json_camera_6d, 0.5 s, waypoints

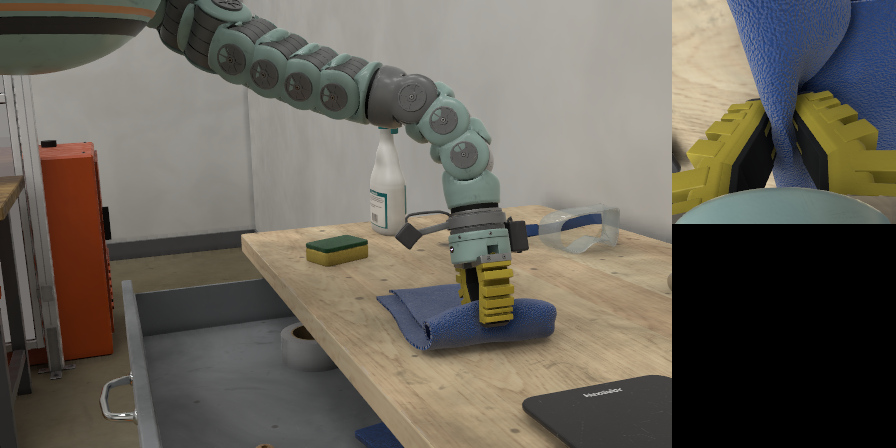R 178 106 870, 11 99 -9, -24 12 96, 5. Camera 1233, -3 -98 -21
{"arm": {"position": [0.178, 0.106, 0.870], "rotation": [-0.964, 0.089, -0.250, -0.239, 0.115, 0.964], "gripper": 0.005}}

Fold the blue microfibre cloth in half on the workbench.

{"arm": {"position": [0.178, 0.106, 0.870], "rotation": [-0.964, 0.089, -0.249, -0.239, 0.115, 0.964], "gripper": 0.044}}
